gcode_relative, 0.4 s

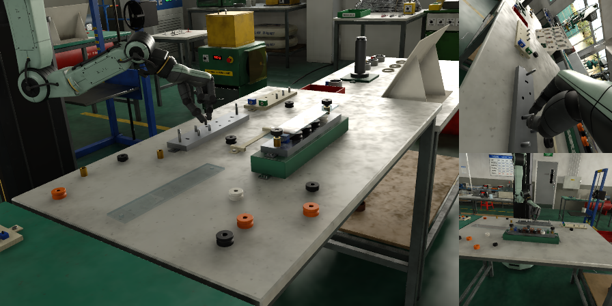R 457 261 51, 35 -1 -94, 34 93 12, 0, tips 20 44 148, 23 65 150, 8 54 76, -14 52 67. Base. Camera 1359 -638 435, -63 69 -37, 75 65 -6

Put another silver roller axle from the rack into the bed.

G91 G1 X0.5 Y0.3 Z-3.2
